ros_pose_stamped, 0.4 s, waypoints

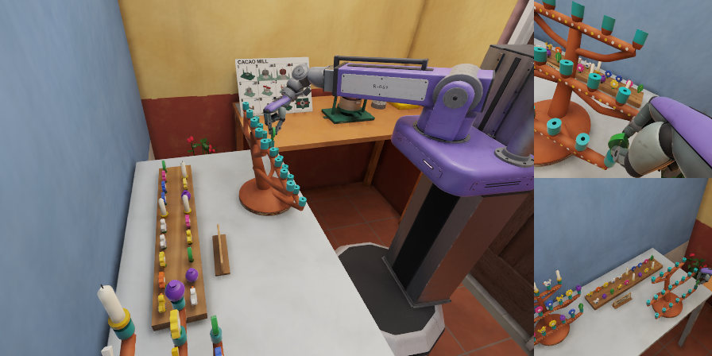R 520 -264 966, 4 31 -95, 99 8 7, 0, tips 15 41 122, 16 61 122, 7 33 70, -8 29 64, -17 31 57. Base. Camera 736 685 1468, -16 -79 -60, -98 18 4
pose: {position: {x: 0.5197, y: -0.2638, z: 0.9665}, orientation: {x: -0.667, y: -0.728, z: -0.130, w: 0.092}}
gripper: {position: 0.0000}
thumb: {thumb_x: 0.0155, thumb_y: 0.0413, thumb_z: 0.1221}
index: {index_x: 0.0159, index_y: 0.0609, index_z: 0.1220}
middle: {middle_x: 0.0066, middle_y: 0.0327, middle_z: 0.0703}
ring: {ring_x: -0.0077, ring_y: 0.0288, ring_z: 0.0645}
little: {little_x: -0.0168, little_y: 0.0309, little_z: 0.0567}
base: {forward: 0.0000, left: 0.0000, turn_left: 0.000}

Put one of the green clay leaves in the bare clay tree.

pose: {position: {x: 0.5209, y: -0.2643, z: 0.9582}, orientation: {x: -0.668, y: -0.727, z: -0.130, w: 0.092}}
thumb: {thumb_x: 0.0183, thumb_y: 0.0582, thumb_z: 0.1149}
index: {index_x: 0.0178, index_y: 0.0495, index_z: 0.1191}
middle: {middle_x: 0.0066, middle_y: 0.0324, middle_z: 0.0695}
ring: {ring_x: -0.0079, ring_y: 0.0290, ring_z: 0.0630}
little: {little_x: -0.0162, little_y: 0.0309, little_z: 0.0575}
base: {forward: 0.0000, left: -0.0001, turn_left: 0.000}
